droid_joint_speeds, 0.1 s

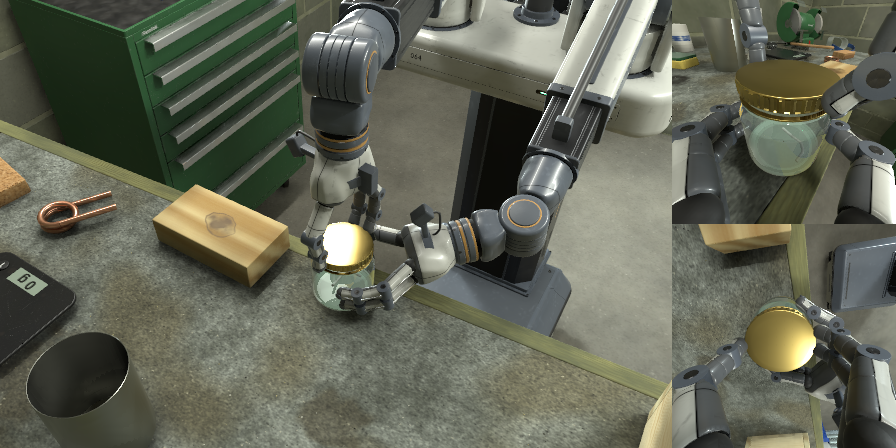R joints -15 99 233 0 -99 -161, 674 -2 96, 0 0 -100, -100 8 0, 72, tips 0 -50 145, 12 39 146, -12 40 146. L joints 2 72 77 89 -50 -13, 678 2 38, 63 -75 -21, -77 -64 0, 76, tips 0 48 145, 12 -46 146, -12 -45 146. Torso joints 703. Camera 1131 292 645, -60 -40 -69, -54 84 -1

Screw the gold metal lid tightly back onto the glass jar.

[-0.03, 0.00, -0.004, -0.04, 0.01, 0.89, 0.54, 0.000, 0.000, 0.000, 0.000, 0.000, 0.000, 0.000, 0.000, 0.000, 0.00, 0.00, 0.000, 0.00, 0.00, 0.00, 0.51, 0.000, 0.000, 0.000, 0.000, 0.000, 0.000, 0.000, 0.000, 0.000, 0.000]
